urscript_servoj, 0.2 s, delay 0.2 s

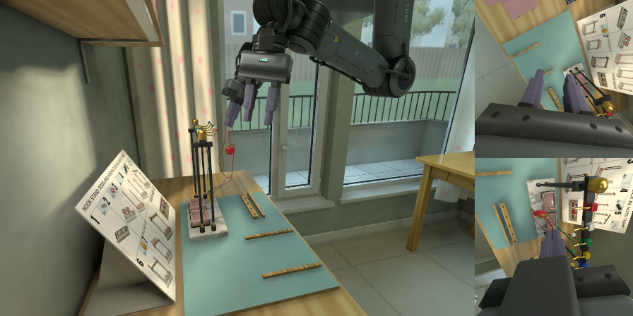R joints 20 16 -76 111 27 -94 -47, 352 31 356, 39 3 -92, 91 11 39, 0. L joints -16 -4 9 133 -1 -107 -133, 342 285 404, 16 0 -99, 81 -57 13, 34. Torso joints 770. Base. Camera 503 761 472, -22 -93 -30, -97 24 -2
servoj([0.3492, 0.2824, -1.3214, 1.9446, 0.4782, -1.6329, -0.8213]) # right
rq_move(254) # right
servoj([-0.2824, -0.0760, 0.1528, 2.3164, -0.0216, -1.8661, -2.3281]) # left
rq_move(163) # left
set_torso([0.770])
set_base([0.000, 0.000, 0.0000])

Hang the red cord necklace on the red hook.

servoj([0.3695, 0.1261, -1.2303, 1.7872, 0.4731, -1.6821, -0.8141]) # right
servoj([-0.2813, -0.0775, 0.1539, 2.3160, -0.0209, -1.8672, -2.3304]) # left
set_base([0.000, 0.000, -0.0001])
